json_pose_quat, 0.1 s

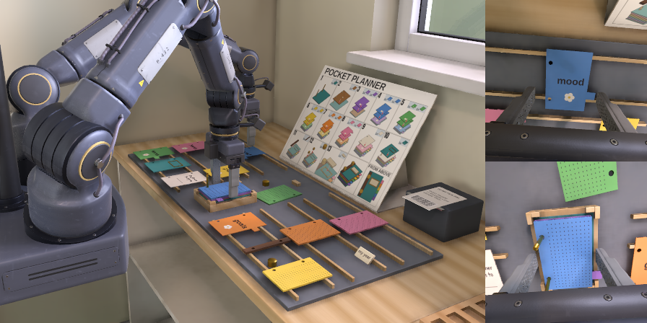R 442 1 48, -1 0 -100, 1 -100 0, 79. L 632 258 67, 0 0 -100, 0 -100 0, 83. Base. Camera -88 -1059 552, 45 82 -35, 88 -48 1
{"right": {"position": [0.442, 0.001, 0.048], "rotation": [0.000, 1.000, 0.004, -0.004], "gripper": 0.079}, "left": {"position": [0.632, 0.258, 0.067], "rotation": [0.000, -1.000, 0.000, 0.001], "gripper": 0.083}, "base": [0.000, 0.000, 0.000]}

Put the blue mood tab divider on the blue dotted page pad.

{"right": {"position": [0.443, 0.000, 0.071], "rotation": [-0.001, 1.000, 0.004, -0.003]}, "left": {"position": [0.634, 0.258, 0.052], "rotation": [0.000, -1.000, -0.004, 0.002]}}
